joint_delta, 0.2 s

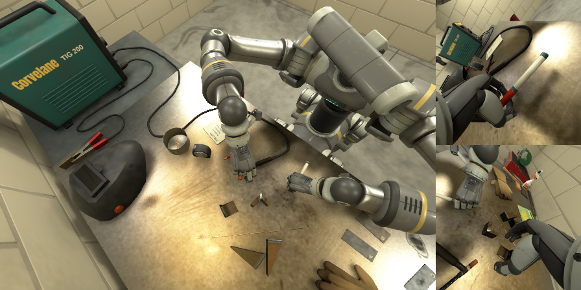R joints 150 41 -96 101 -71 60 172, 683 -60 157, 8 -6 -99, 40 91 -2, 49, tips 13 8 104, 20 70 105, 5 70 105, -9 34 56, -18 33 50. L joints 144 57 -110 127 102 -43 -25, 579 90 15, 17 0 -99, -5 100 0, 0, tips 16 -34 90, 17 -41 91, 5 -38 52, -9 -36 47, -18 -35 42. Torso joints 112. Camera 838 55 745, -24 -35 -90, -70 70 -9

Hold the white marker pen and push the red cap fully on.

R580496372489587423500501t500500500i500500500m500500500l500500500 L486497493498484511502500t500492495i500508495m500500500r500501500l500500500 T501
